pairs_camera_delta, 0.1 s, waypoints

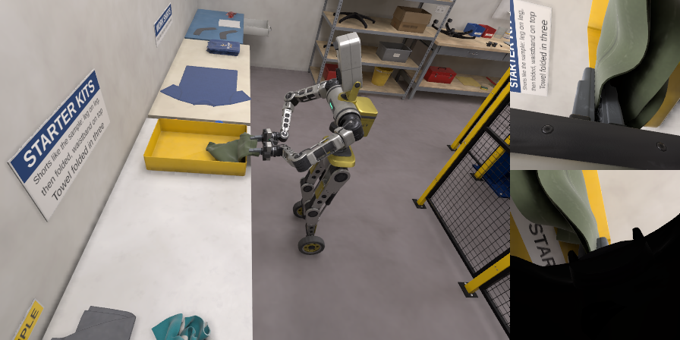R -19 -195 1781, -98 11 -17, 4 -72 -69, 6. L -25 -112 1694, -100 1 -6, -4 73 69, 4. Base. Camera 2010, 11 -72 -68

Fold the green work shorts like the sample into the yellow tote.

R: position x=+0 y=+1 z=+1 rotation rx=+0.0 ry=+0.0 rz=+0.1 grip=+38 | L: position x=+0 y=+0 z=+1 grip=+1 | base forward=+0 left=+0 turn_left=+0.0
